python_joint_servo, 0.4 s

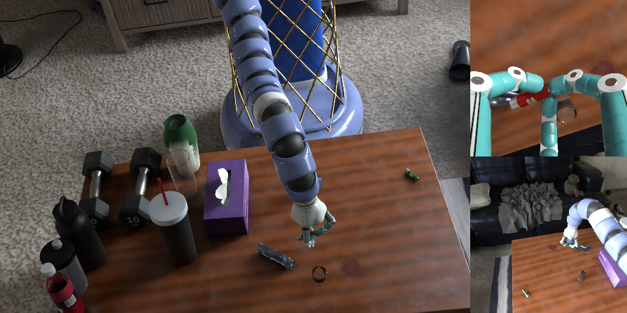R joints -27 22 11 11 15 -36 -25, 881 19 73, -1 10 -99, 79 61 5, 10, tips 0 -15 132, 8 4 131, -12 8 132. Torso joints 185. Camera 1875 -18 1404, -70 -9 -71, 2 99 -15
arm.servo_j([-0.471, 0.381, 0.184, 0.186, 0.266, -0.633, -0.444])
arm.gripper.move(0.010)
arm.move_thumb(0.000, -0.015, 0.132)
arm.move_index(0.008, 0.004, 0.131)
arm.move_middle(-0.012, 0.008, 0.132)
torso.move(0.185)

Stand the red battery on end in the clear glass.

arm.servo_j([-0.516, 0.396, 0.248, 0.160, 0.396, -0.599, -0.170])
arm.gripper.move(0.000)
arm.move_thumb(0.000, -0.011, 0.129)
arm.move_index(0.003, 0.002, 0.128)
arm.move_middle(-0.007, 0.004, 0.128)
torso.move(0.183)
